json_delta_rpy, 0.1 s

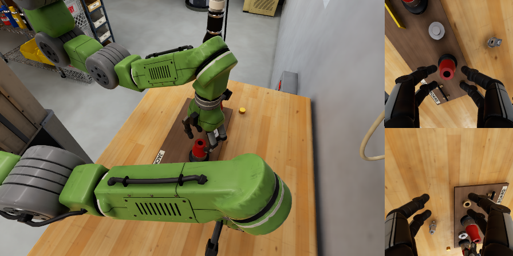R 536 -152 105, -7 18 -98, -97 23 11, 74, tips 19 -45 147, 18 45 147, -18 45 146, -18 -46 146. L 492 36 125, -1 1 -100, 76 -65 -1, 46, tips 18 31 147, 18 -31 147, -18 -31 147, -18 31 147. Base. Camera 488 -290 589, -5 61 -79, 99 11 2

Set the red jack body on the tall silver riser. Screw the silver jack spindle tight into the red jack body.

{"right": {"position": {"x": -0.7, "y": 1.3, "z": -0.4}, "rotation": {"roll": 0.8, "pitch": 0.6, "yaw": -3.2}}, "left": {"position": {"x": 2.2, "y": -0.6, "z": -0.8}, "rotation": {"roll": 0.1, "pitch": -0.5, "yaw": 2.0}}}
